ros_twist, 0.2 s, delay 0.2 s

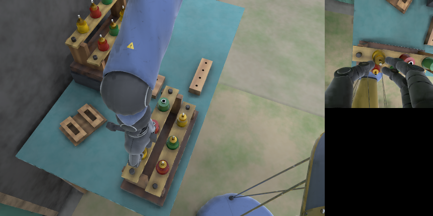R 587 13 232, 2 -7 -100, 15 -99 7, 22, tips 0 -23 177, 15 26 178, -15 19 177. Base. Camera 425 231 944, 20 -46 -86, -90 -43 2

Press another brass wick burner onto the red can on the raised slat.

twist: {linear: {x: 0.005, y: -0.011, z: 0.074}, angular: {x: 0.00, y: 0.00, z: -0.02}}
gripper: {position: 0.024}
thumb: {thumb_x: 0.000, thumb_y: 0.000, thumb_z: 0.000}
index: {index_x: 0.000, index_y: 0.000, index_z: 0.000}
middle: {middle_x: 0.000, middle_y: 0.000, middle_z: 0.000}
cmd_vel: {linear: {x: 0.000, y: 0.000}, angular: {z: 0.00}}
